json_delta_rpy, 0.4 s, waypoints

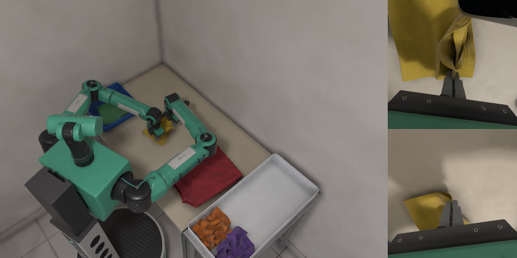R 644 -17 55, 0 0 -100, -30 -95 0, 3. L 520 24 25, -1 0 -100, -30 -95 0, 3. Base. Camera -299 -758 1543, 52 33 -79, 54 -84 0

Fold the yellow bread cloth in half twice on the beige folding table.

{"right": {"position": {"x": 0.3, "y": 0.0, "z": -0.1}, "grip": 0.00}, "left": {"position": {"x": -1.5, "y": -3.2, "z": -2.5}, "rotation": {"roll": 0.1, "pitch": 0.1, "yaw": 0.0}, "grip": 0.16}, "base": {"forward": 0.0, "left": 0.1, "turn_left": 0.0}}
